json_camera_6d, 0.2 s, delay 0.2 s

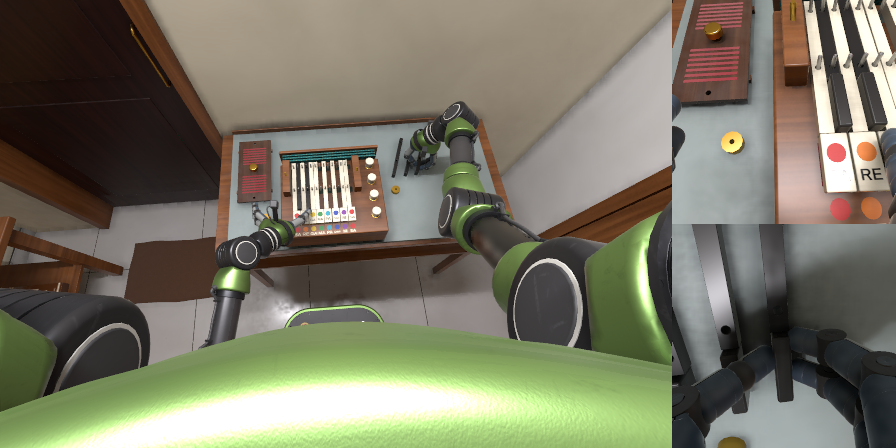R 284 -206 1016, 9 38 92, 97 19 -17, 6, tips 0 -13 144, 12 10 145, -12 10 146. L -153 -36 839, -6 -47 88, 99 5 9, 126, tips 0 75 146, 12 -74 146, -12 -74 146. Base. Camera 918, 0 -36 -93
{"right": {"position": [0.284, -0.206, 1.016], "rotation": [0.240, -0.904, 0.354, 0.967, 0.190, -0.171], "gripper": 0.006, "thumb": [0.000, -0.013, 0.144], "index": [0.012, 0.010, 0.145], "middle": [-0.012, 0.010, 0.146]}, "left": {"position": [-0.153, -0.036, 0.839], "rotation": [0.090, -0.879, -0.469, 0.994, 0.051, 0.095], "gripper": 0.126, "thumb": [0.000, 0.075, 0.146], "index": [0.012, -0.074, 0.146], "middle": [-0.012, -0.074, 0.146]}, "base": [0.000, 0.000, 0.000]}

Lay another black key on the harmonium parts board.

{"right": {"position": [0.284, -0.205, 1.019], "rotation": [0.239, -0.905, 0.351, 0.967, 0.190, -0.171], "gripper": 0.000, "thumb": [0.000, 0.001, 0.138], "index": [0.012, -0.002, 0.140], "middle": [-0.012, -0.005, 0.140]}, "left": {"position": [-0.153, -0.036, 0.839], "rotation": [0.089, -0.879, -0.469, 0.994, 0.051, 0.094], "gripper": 0.126, "thumb": [0.000, 0.075, 0.145], "index": [0.012, -0.074, 0.146], "middle": [-0.012, -0.074, 0.146]}, "base": [0.000, 0.000, 0.000]}
